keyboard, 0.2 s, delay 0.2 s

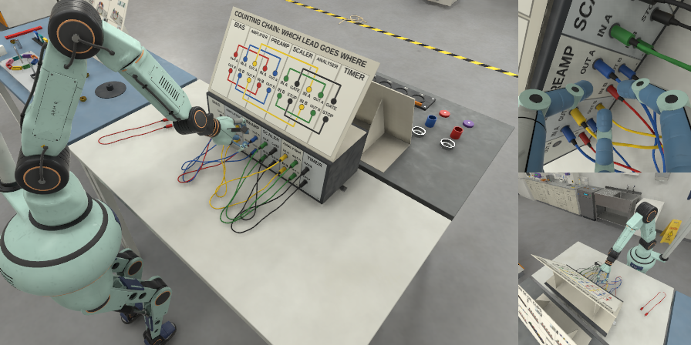R -57 778 916, 53 67 51, -49 74 -46, 30, tips 0 -22 147, 20 12 147, -20 12 147. Base. Camera 925, 0 72 69, 100 0 0

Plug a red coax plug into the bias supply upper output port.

> a39 f5 w23 k4 e2 j3 x1
